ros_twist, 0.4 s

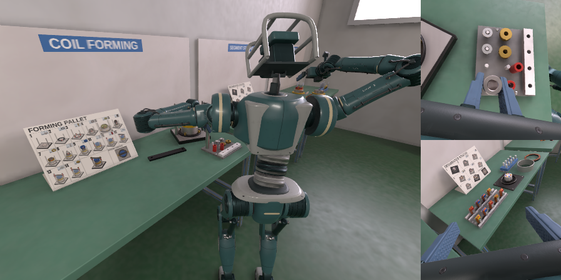R 403 -321 444, 89 0 -47, 1 -100 0, 110. L 355 257 139, 33 -42 -84, -79 -62 0, 25. Base. Camera -742 275 599, 90 -3 -43, -2 -100 2

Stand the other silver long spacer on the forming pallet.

right_twist: {linear: {x: 0.000, y: 0.000, z: 0.000}, angular: {x: 0.00, y: 0.00, z: 0.00}}
right_gripper: {position: 0.110}
left_twist: {linear: {x: 0.000, y: 0.000, z: 0.087}, angular: {x: 0.00, y: 0.00, z: 0.00}}
left_gripper: {position: 0.001}
cmd_vel: {linear: {x: 0.000, y: 0.000}, angular: {z: 0.000}}
